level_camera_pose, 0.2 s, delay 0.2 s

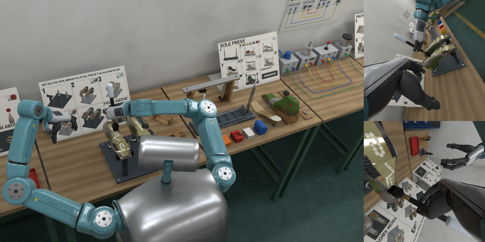R -194 1156 1199, -22 59 77, -94 7 -32, 8, tips 15 34 124, 21 58 125, 4 56 125. L -366 1140 1033, 0 100 0, -62 0 -78, 85, tips 15 3 125, 21 -97 125, 4 -97 125. Base. Camera 1433, 7 70 71, 100 -9 0
R451789550478559577406507468008t500500500i500500500m500500500 L409785508500600500438500422085t500500500i500500500m500500500 B500500500

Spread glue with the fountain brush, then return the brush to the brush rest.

R450790553478559577406507468000t502516495i499487495m500497498
